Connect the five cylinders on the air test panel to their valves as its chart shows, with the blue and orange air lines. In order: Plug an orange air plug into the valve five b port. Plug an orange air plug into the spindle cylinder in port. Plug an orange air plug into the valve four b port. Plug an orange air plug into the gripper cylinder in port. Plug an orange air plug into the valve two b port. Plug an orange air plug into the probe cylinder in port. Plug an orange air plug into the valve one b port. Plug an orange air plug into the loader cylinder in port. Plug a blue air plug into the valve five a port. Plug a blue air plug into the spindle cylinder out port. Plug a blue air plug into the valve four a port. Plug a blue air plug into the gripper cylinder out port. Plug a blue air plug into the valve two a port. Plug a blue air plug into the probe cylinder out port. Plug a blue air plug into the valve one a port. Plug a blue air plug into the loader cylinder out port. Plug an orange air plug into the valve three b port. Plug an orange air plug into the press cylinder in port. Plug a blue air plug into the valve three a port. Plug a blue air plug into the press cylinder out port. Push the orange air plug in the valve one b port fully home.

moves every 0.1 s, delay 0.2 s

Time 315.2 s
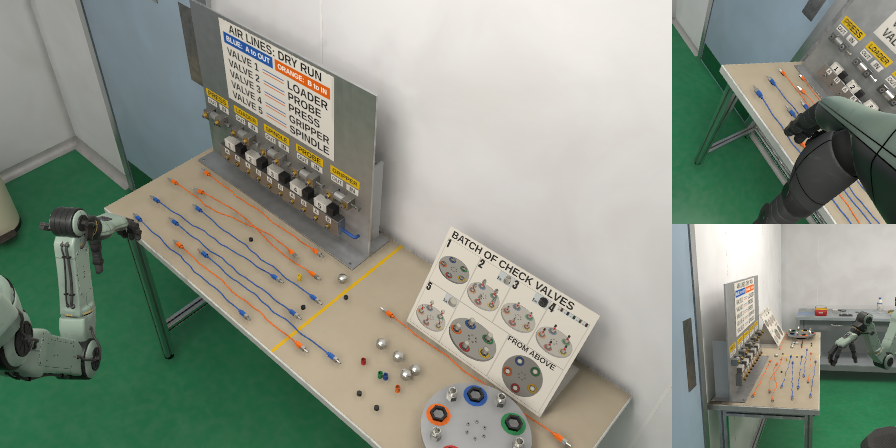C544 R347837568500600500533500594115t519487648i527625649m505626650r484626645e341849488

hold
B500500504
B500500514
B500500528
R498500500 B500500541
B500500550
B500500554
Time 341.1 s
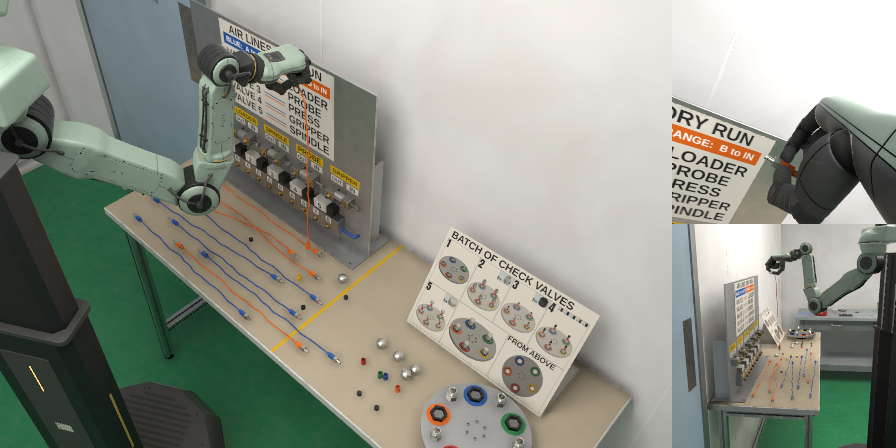C544 R473722602530587539577454544000t524541628i525566631m508554576r487552568e415770557

R460504540502499497500
R460504541503499496500
R460503541503498496500
R460503540503498496500
R460503539503499496500
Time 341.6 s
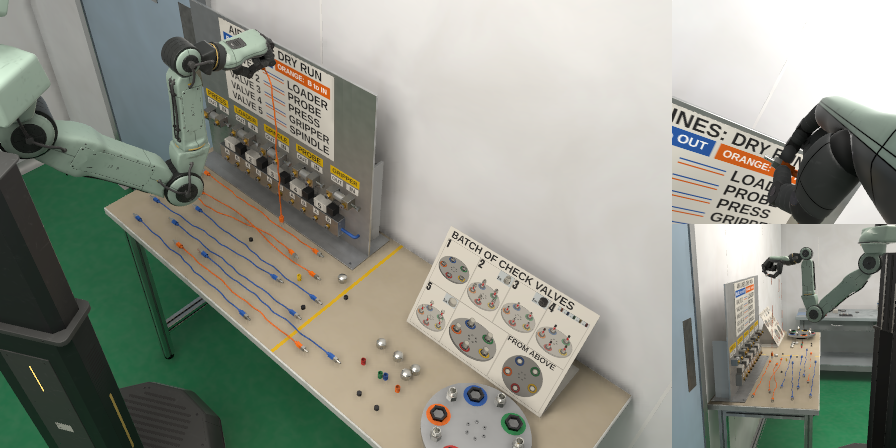C544 R451723625535582544572446543000t524541628i525566631m508554576r487552568e399778574

R460503540503499496500
R460504540503499497500
R460504540503499497500
R460503540503499496500
R460504540503499496500
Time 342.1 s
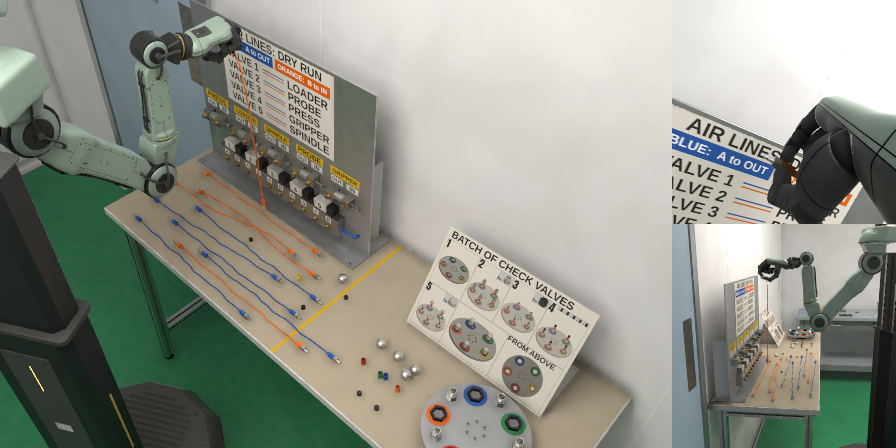C544 R429725647540577549568439541000t524541628i525566631m508554576r487552568e377784587

R460503540503499496500
R461503540503498496500
R461504540503498496500
R460504540503499496500
R461503539504499496500
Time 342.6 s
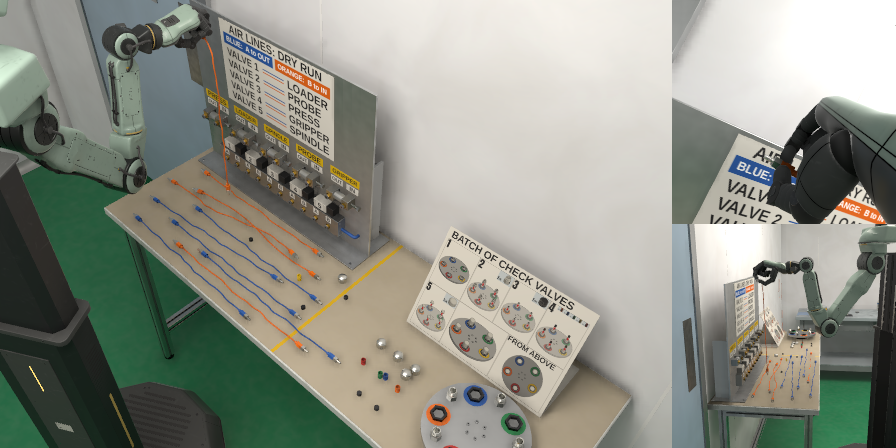C544 R408727670545571554562432539000t524541628i525566631m508554576r487552568e357787593

R466503534504499496500
R473502528503499497500
R481502520
R487501513501499499500
R493500506
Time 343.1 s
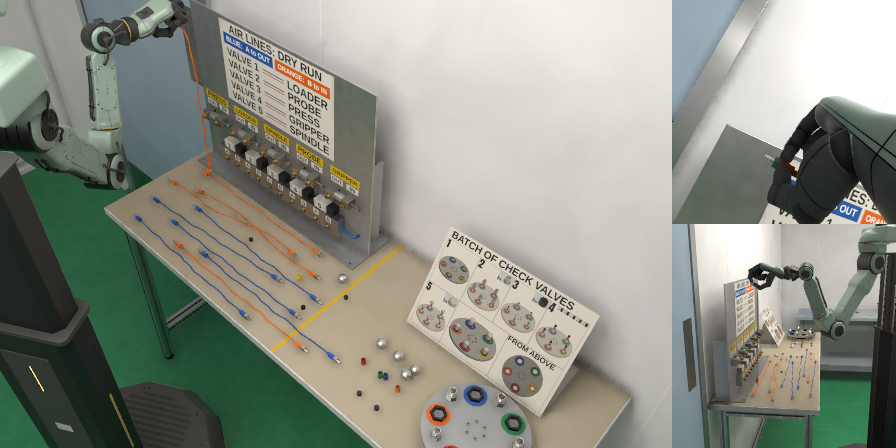C544 R391728687548566558558427536000t524541628i525566631m508554576r487552568e345787595

Rt500513494i503485490m500500499r500500499
Rt500509496i502489493m500501498
Rt500507497i502491494m500501499
hold
hold
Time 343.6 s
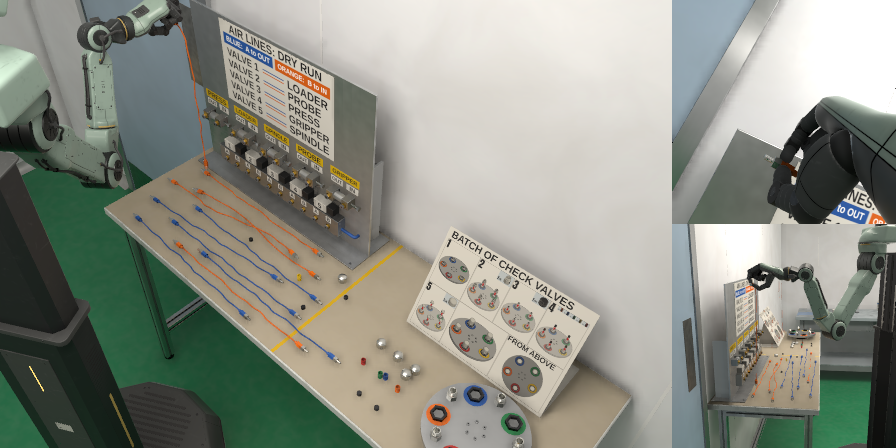C544 R389728689548565559557426536000t523541629i525566631m508555574r487552567e344787595

R501500500
hold
hold
hold
hold
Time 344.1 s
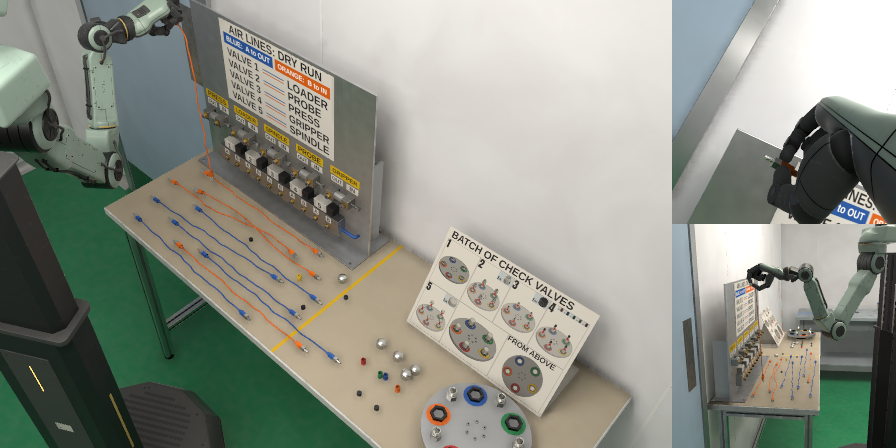C544 R389728689548565559557426536000t523541629i526566631m508555575r487552567e344787595

hold
hold
hold
hold
hold
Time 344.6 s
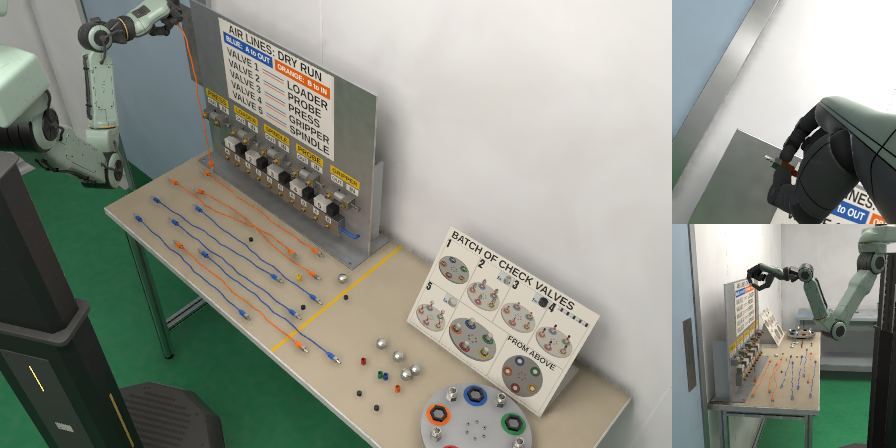C544 R389728689548565559557426536000t523541629i526566631m508555575r487552567e344787595

hold
hold
hold
hold
hold
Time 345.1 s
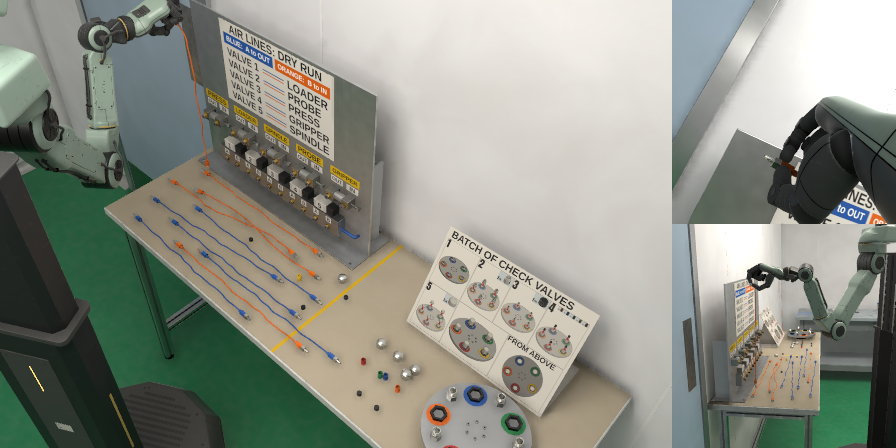C544 R389728689548565559557426536000t523541629i526566631m508555575r487552567e344787595

hold
hold
hold
hold
hold
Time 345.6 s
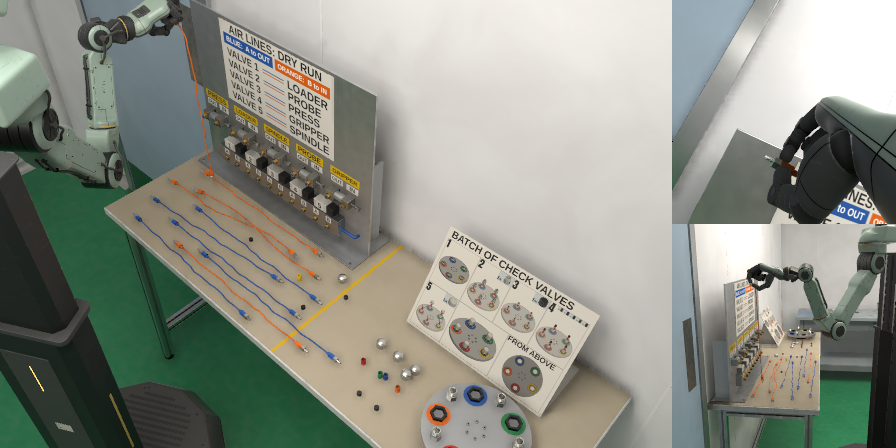C544 R389728689548565559557426536000t523541629i526566631m508555575r487552567e344787595

hold
hold
hold
hold
hold
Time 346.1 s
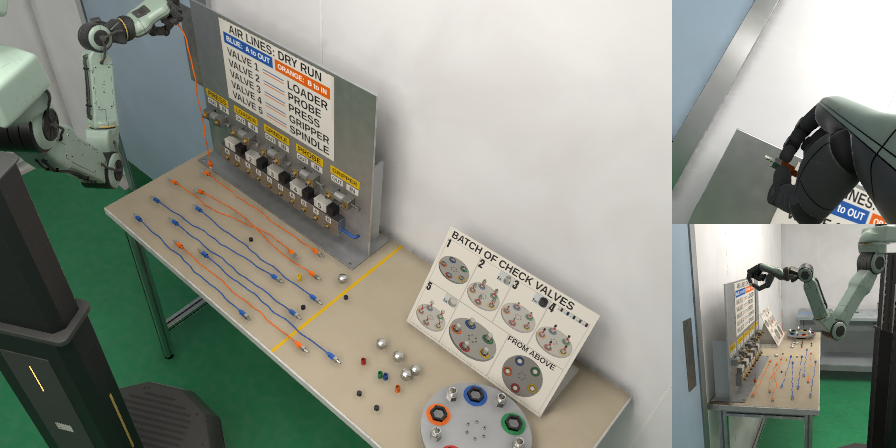C544 R389728689548565559557426536000t523541629i526566631m508555575r487552567e344787595

hold
hold
hold
hold
hold
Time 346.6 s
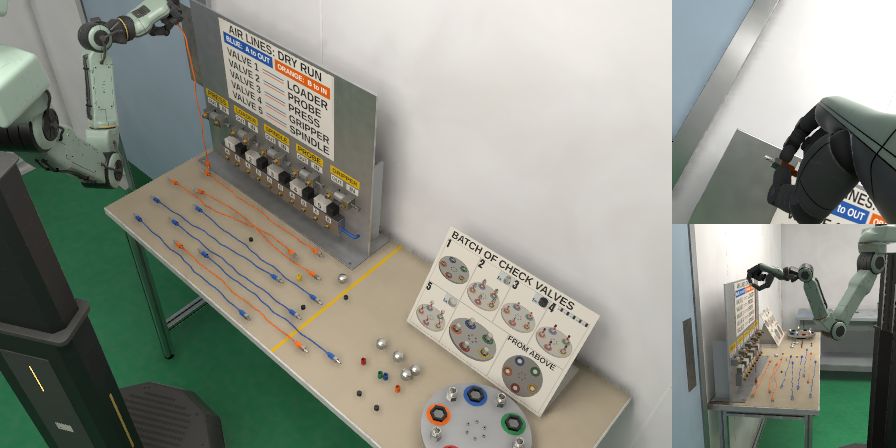C544 R389728689548565559557426536000t523541629i526566631m508555575r487552567e344787595

hold
hold
hold
hold
hold
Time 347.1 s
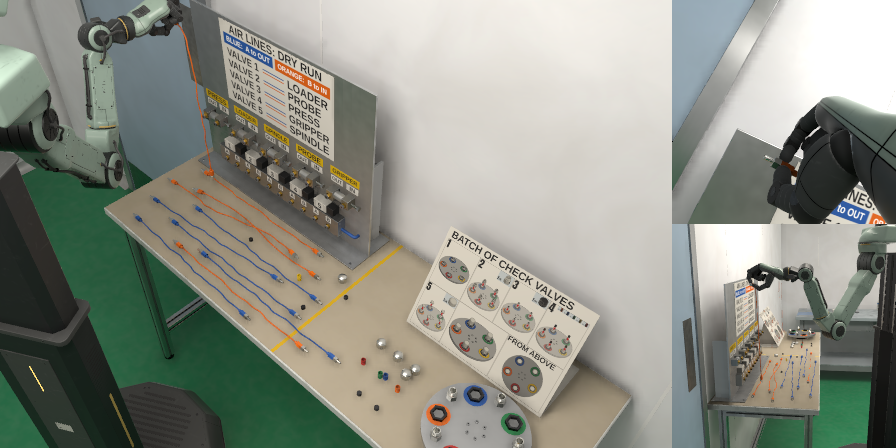C544 R389728689548565559557426536000t523541629i526566631m508555575r487552567e344787595

hold
hold
hold
hold
hold
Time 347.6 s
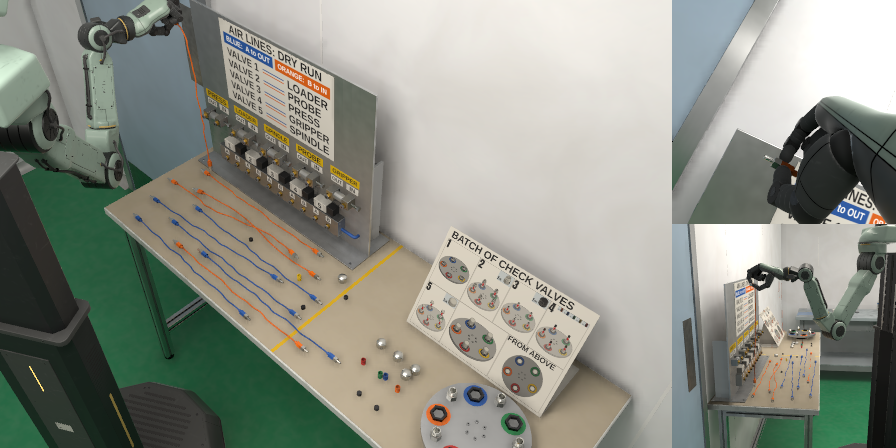C544 R389728689548565559557426536000t523541629i526566631m508555575r487552567e344787595

hold
hold
hold
hold
hold
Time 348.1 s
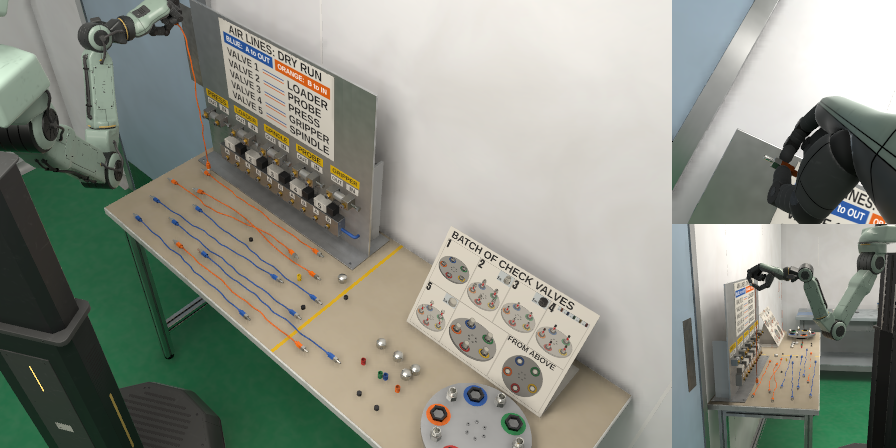C544 R389728689548565559557426536000t523541629i526566631m508555575r487552567e344787595

hold
hold
hold
hold
hold
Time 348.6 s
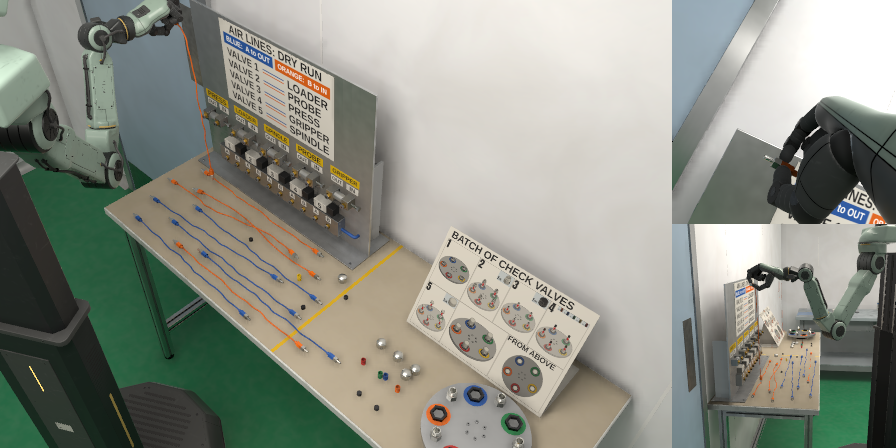C544 R389728689548565559557426536000t523541629i526566631m508555575r487552567e344787595

hold
hold
hold
hold
hold
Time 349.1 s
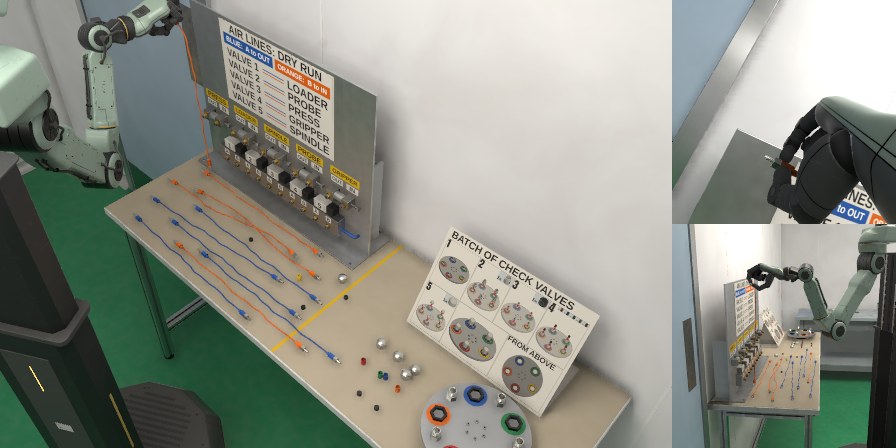C544 R389728689548565559557426536000t523541629i526566631m508555575r487552567e344787595

hold
hold
hold
hold
hold
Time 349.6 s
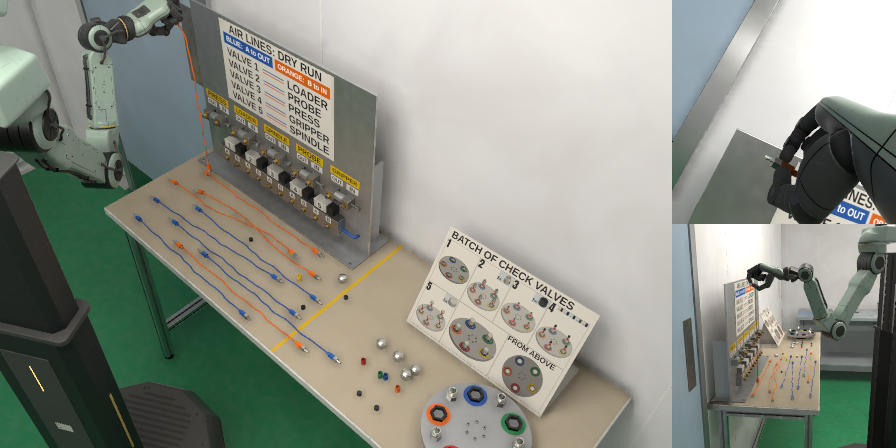C544 R389728689548565559557426536000t523541629i526566631m508555575r487552567e344787595

hold
hold
hold
hold
hold
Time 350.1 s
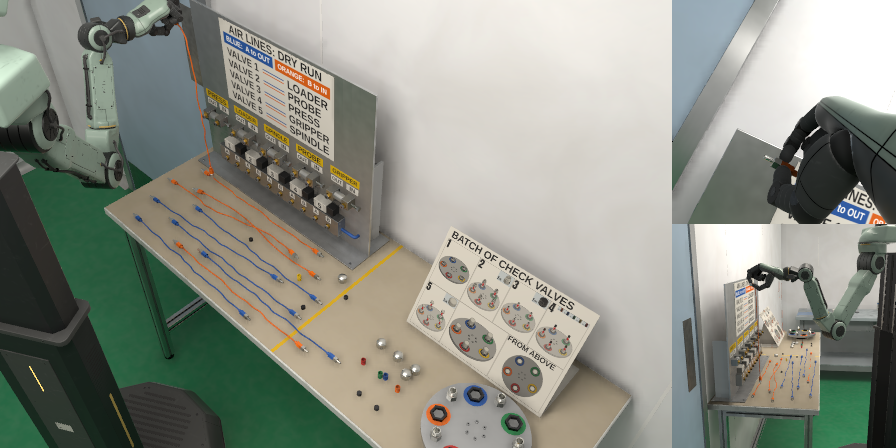C544 R389728689548565559557426536000t523541629i526566631m508555575r487552567e344787595

hold
hold
hold
hold
hold
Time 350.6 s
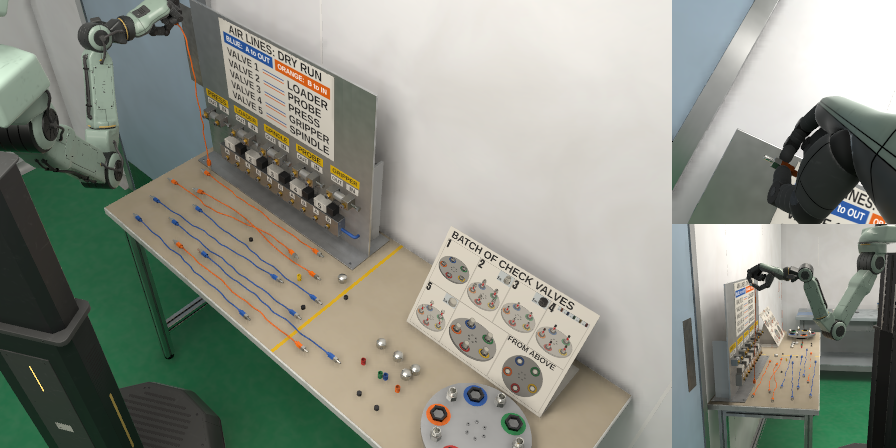C544 R389728689548565559557426536000t523541629i526566631m508555575r487552567e344787595

hold
hold
Rt501507498m500499501r500500501
hold
hold
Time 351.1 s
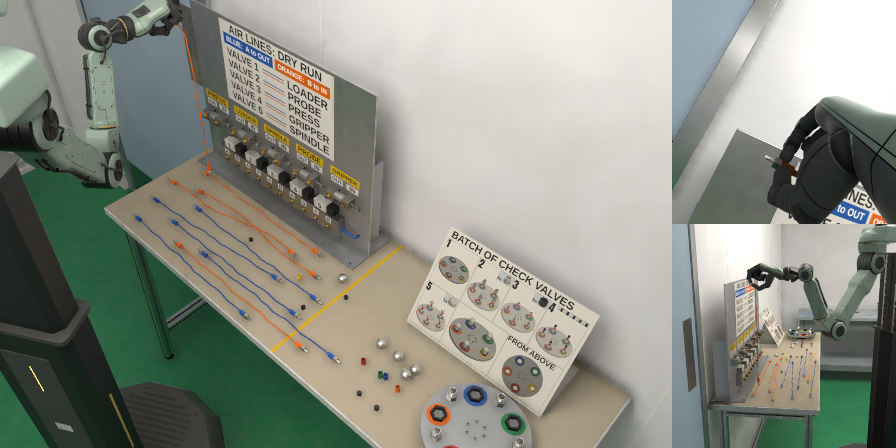C544 R389728689548565559557426536000t524541629i526566631m508555575r487552567e344787595

hold
hold
hold
hold
hold
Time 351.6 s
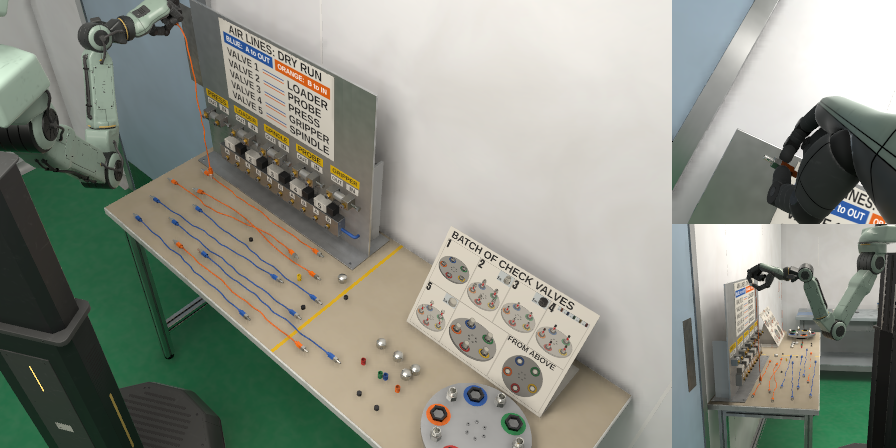C544 R389728689548565559557426536000t524541629i526566631m508554576r487552567e344787595

hold
hold
hold
hold
hold
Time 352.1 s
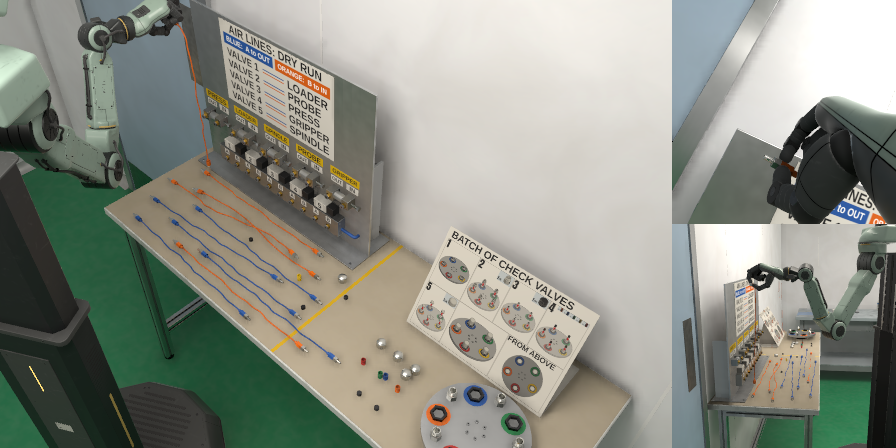C544 R389728689548565559557426536000t524541629i526566631m508554576r487552567e344787595

hold
hold
hold
hold
hold
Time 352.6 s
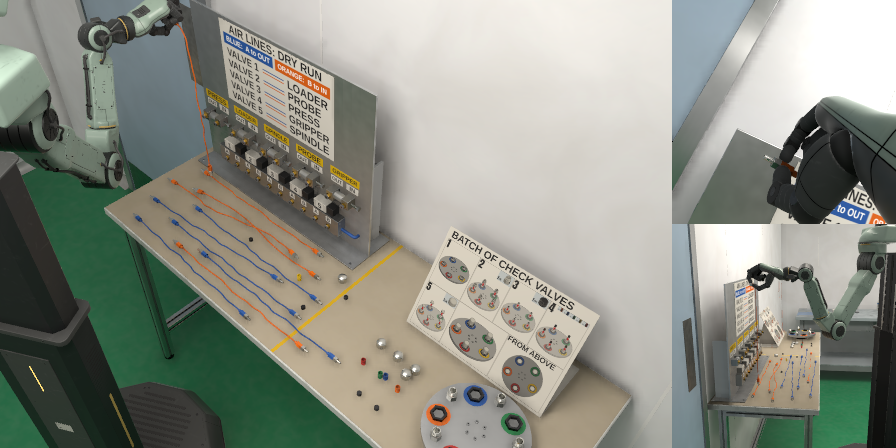C544 R389728689548565559557426536000t524541629i526566631m508554576r487552567e344787595

hold
hold
hold
hold
hold
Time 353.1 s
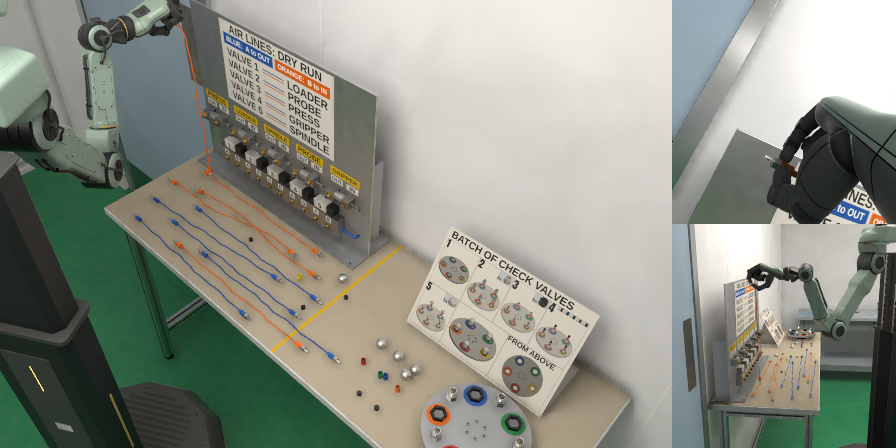C544 R389728689548565559557426536000t524541629i526566631m508554576r487552567e344787595

hold
hold
hold
hold
hold
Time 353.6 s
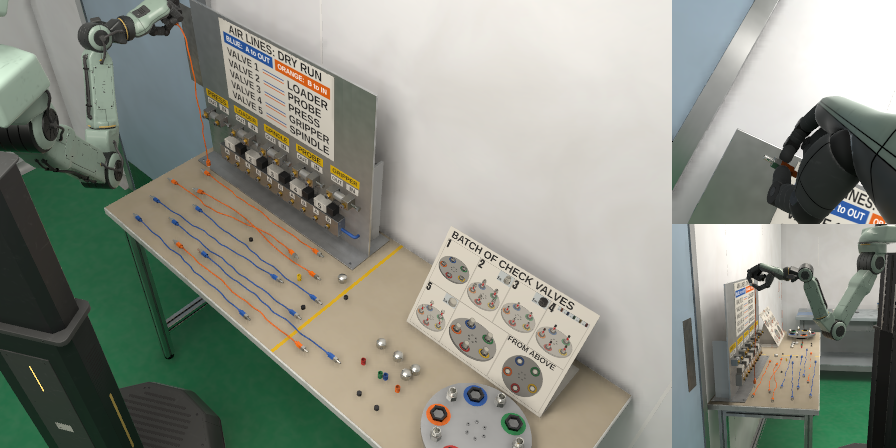C544 R389728689548565559557426536000t524541629i526566631m508554576r487552567e344787595

hold
hold
hold
hold
hold
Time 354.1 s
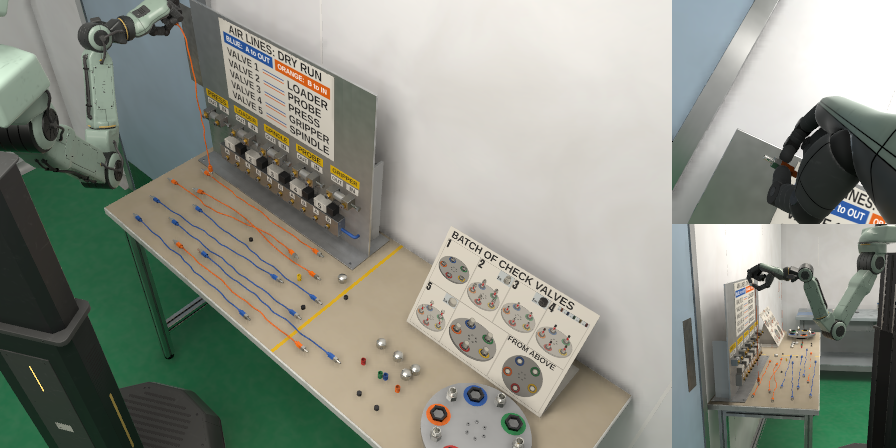C544 R389728689548565559557426536000t524541629i526566631m508554576r487552567e344787595

hold
hold
hold
hold
hold
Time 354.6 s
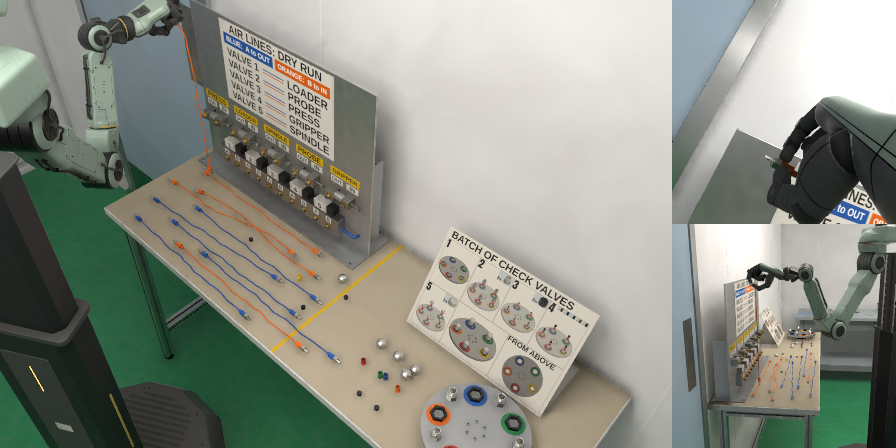C544 R389728689548565559557426536000t524541629i526566631m508554576r487552567e344787595

hold
hold
hold
hold
hold
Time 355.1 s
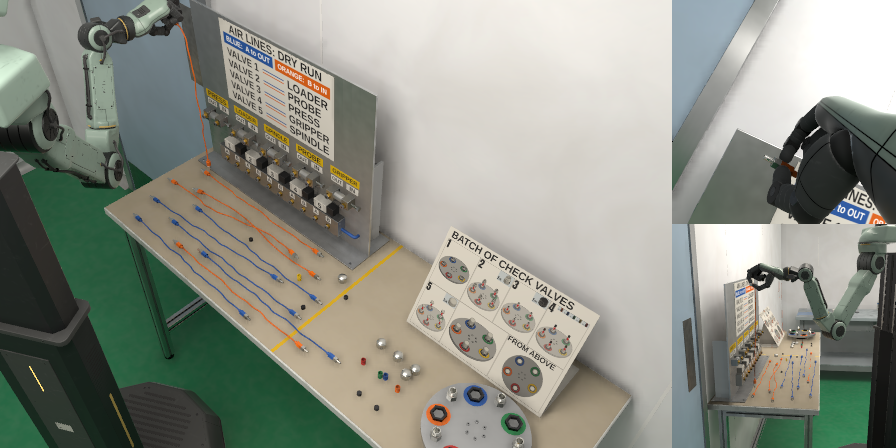C544 R389728689548565559557426536000t524541629i526566631m508554576r487552567e344787595

hold
hold
hold
hold
hold
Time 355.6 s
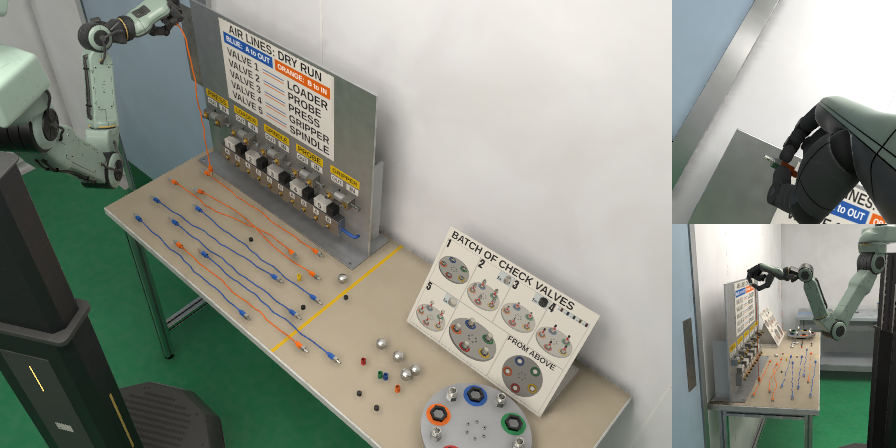C544 R389728689548565559557426536000t524541629i526566631m508554576r487552567e344787595

hold
hold
hold
hold
hold
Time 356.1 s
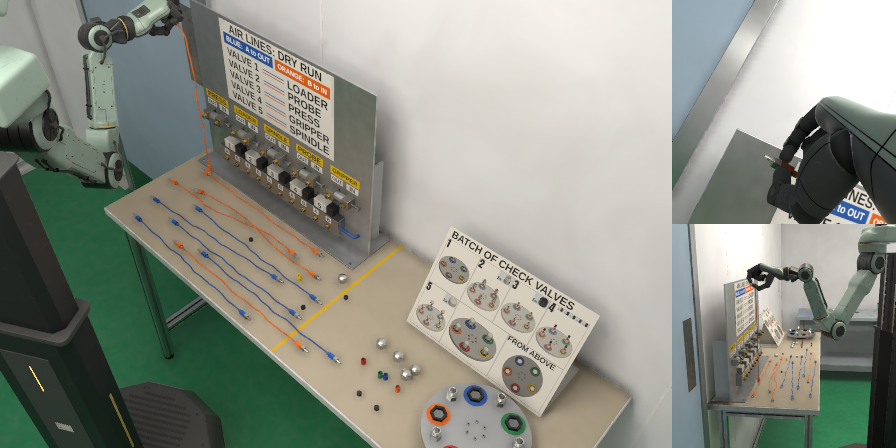C544 R389728689548565559557426536000t524541629i526566631m508554576r487552567e344787595

hold
hold
hold
R503509497499502501500
R506519494499504502500
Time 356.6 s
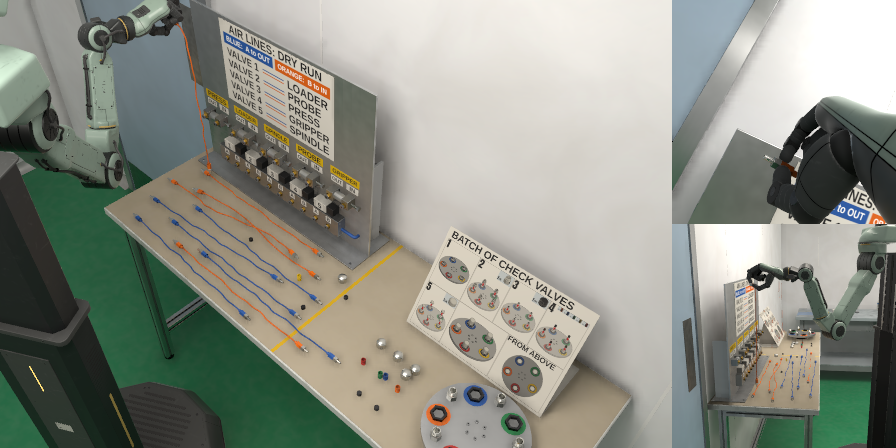C544 R389728689548565559557426536000t524541629i526566631m508554576r487552567e344787595

R509526491498506503500
R511531488497507504500
R513537483497508504500t501508496i501490493
R516540477497509505500i501491494
R518538472497510506500
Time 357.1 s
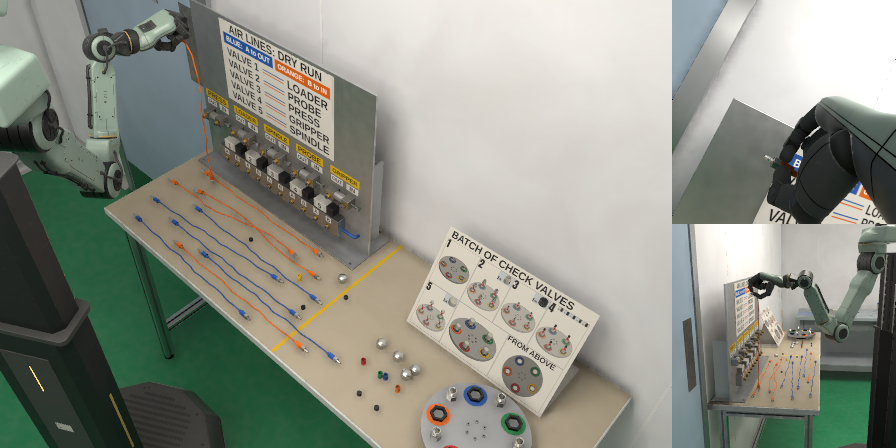C544 R394744683550570550565431532000t524541629i525566631m508554576r487552568e344792587

R519534469497510506500t501510496i502490494
R520531465497510506500t502511495i503488492
R521529463497510507500t502513494i503486491
R520527462497510507500t502515493i502484489
R520526461497510506500t502517491i499483487
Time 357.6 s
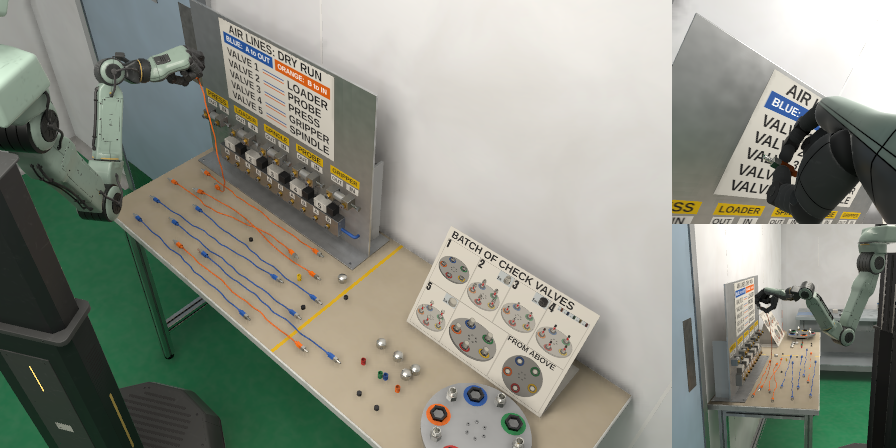C544 R405763664549578538578441521000t524541629i529565631m508554576r487552568e346799573

R520525460497510506500t502518490
R521525460498511507500t502518491i503483488
R521524461499511507500
R521525461499510507500
R520525460499510506500
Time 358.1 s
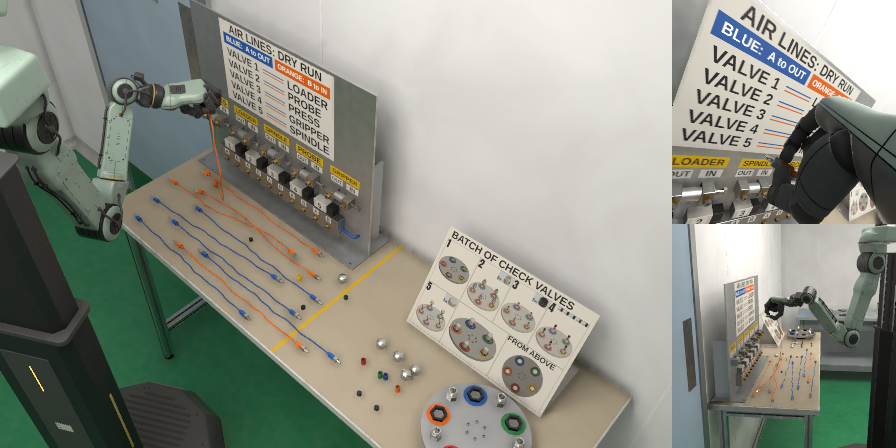C544 R417777642545586526588452507000t524541629i526566631m508554576r487552568e347803561

R520525460499510506500
R522526461499510507500
R523527463500510507500
R525529465500511506500
R527529467500511506500
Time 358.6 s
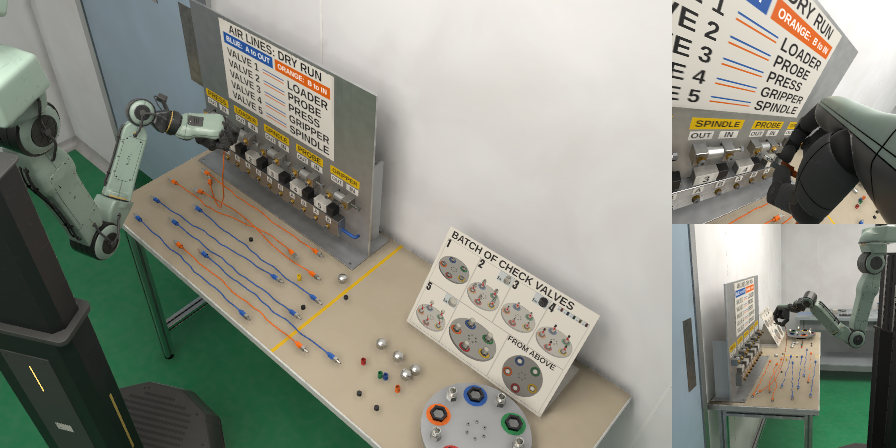C544 R428792620537591519593464490000t524541629i526566631m508554576r487552568e347806548

R530530470501510506500
R531531474501510506500
R533533477501510506500
R535534480502510506500
R536533482502510506500
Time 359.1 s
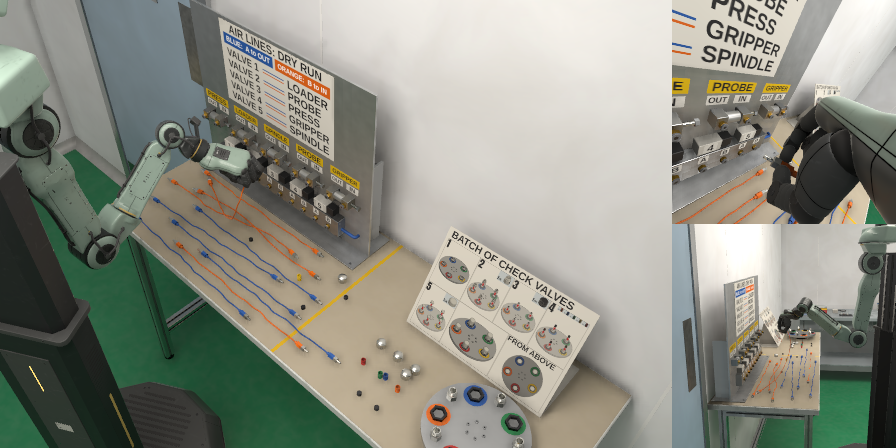C544 R445810604528595514593477472000t524541629i526566631m508554576r487552568e349806544

R536533482502510505500
R536534483503510505500
R536533483503510505500
R537534484503511505500
R536535488504510505500
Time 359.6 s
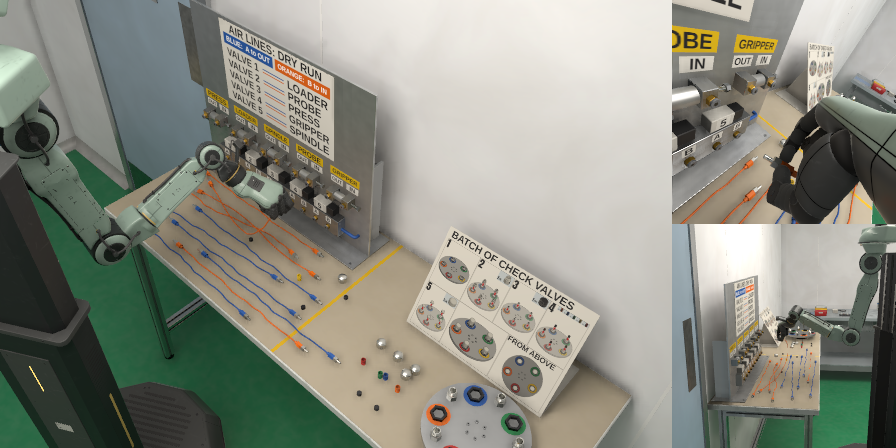C544 R464829593519597515588490453000t524541629i526566631m508554576r487552568e358805548

R535535497504510504500
R533535506504510504500
R528530513503509503500
R522524518503507502500
R516517517502504501500
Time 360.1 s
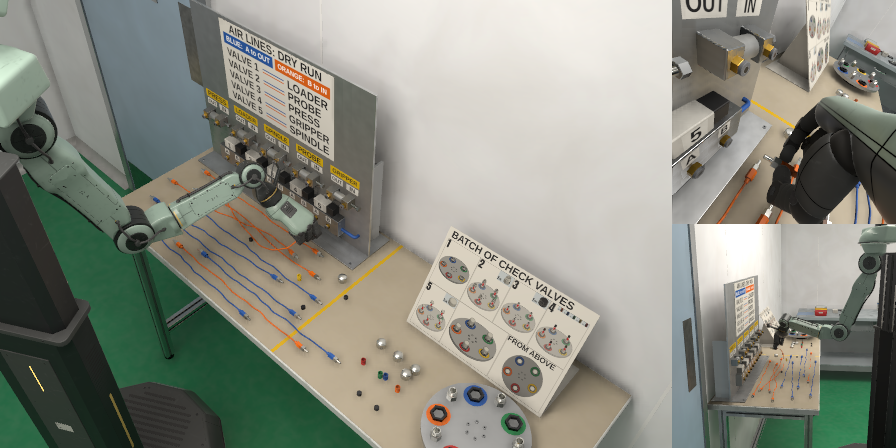C544 R482849593513597519578502437000t524541629i526566631m508554576r487552568e374799554

R511511512501502501500
R506504507501501500500
hold
Rt502516492i503484489
Rt501512494i502488492m500501499r500500499
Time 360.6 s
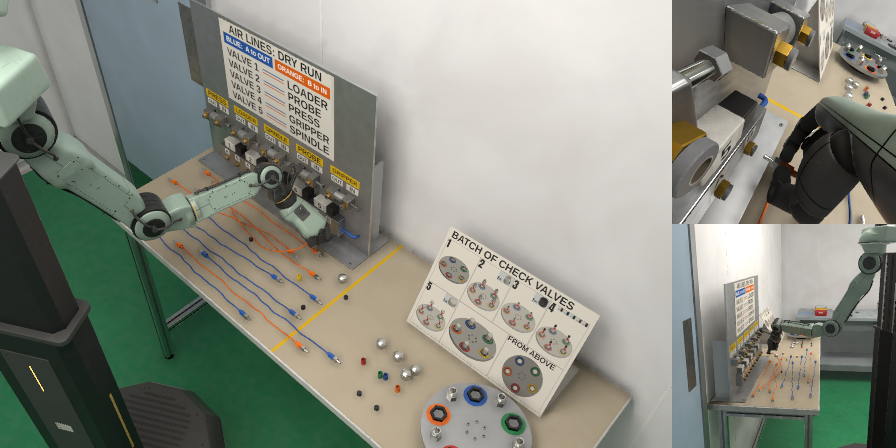C544 R487854598512597521575505434000t524541629i526566631m508554576r487552568e381795559

Rt501507497i501492495
hold
Ri499491494
Ri501492495m500499501
hold
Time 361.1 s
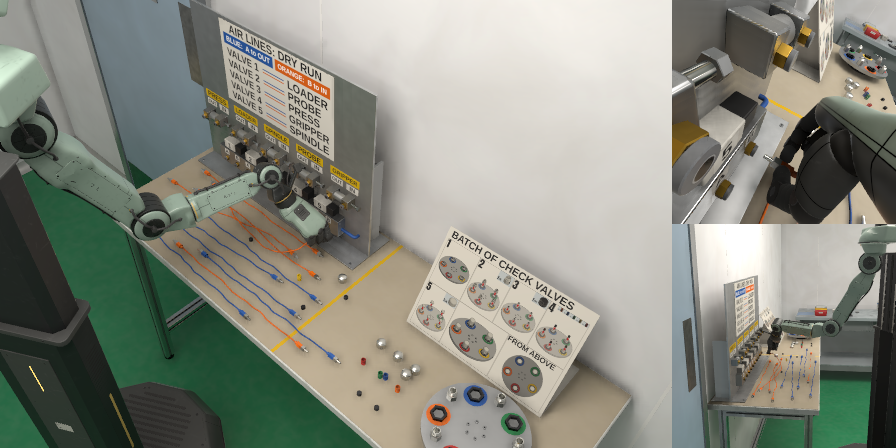C544 R487854598512597521575505434001t524540629i525566631m508555575r487552567e381795559

R501500501502497499500
R502499502504494497500
R503498503505492495500
R502499503505493496500
R502499502t501510496i502490494r500500501
